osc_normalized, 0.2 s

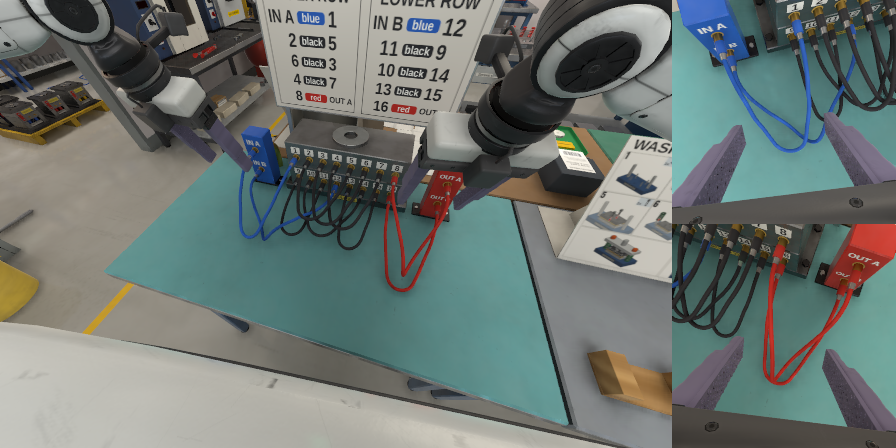R 447 -103 1087, 32 8 -94, 9 -99 -5, 89. L 491 305 1087, 30 -14 -94, -24 -97 7, 89. Base. Head 10 52. Camera 144 13 1369, 61 11 -79, 17 -98 0

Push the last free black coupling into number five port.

[-0.142, -0.139, 0.036, -0.031, -0.018, 0.043, -0.51, -0.111, 0.103, 0.034, 0.039, -0.025, -0.029, -0.51, 0.000, 0.000, 0.000, 0.000, 0.000]
